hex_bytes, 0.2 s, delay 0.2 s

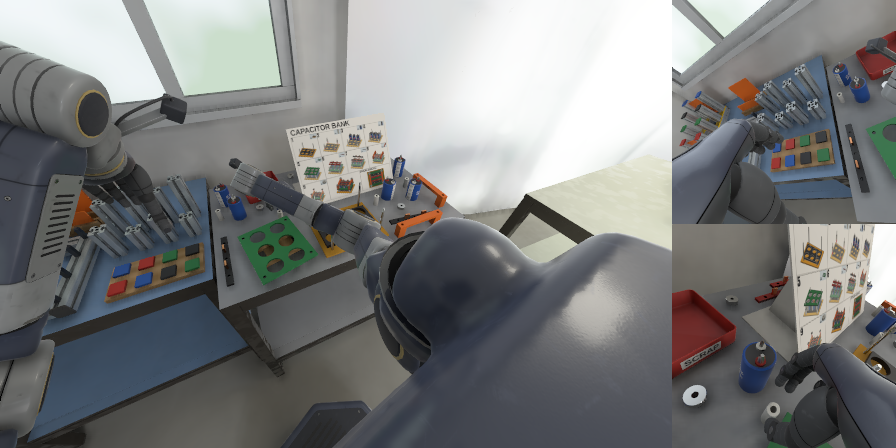R -207 513 615, -24 95 20, 65 0 76, 36, tips 15 21 124, 24 72 125, 7 73 125, -10 40 66, -21 39 60. L -329 267 303, 0 100 0, 74 0 -67, 96, tips 15 12 123, 21 -106 124, 4 -106 125, -13 -107 122, -28 -104 102. Base. Head -48 45. Camera 594, 0 71 71, 100 0 0

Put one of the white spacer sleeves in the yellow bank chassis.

8008008007FD8008079FD800800800800800800800800800800800800800800800800800800800800800000800800800800800800800800800800800800800800800800800800800800
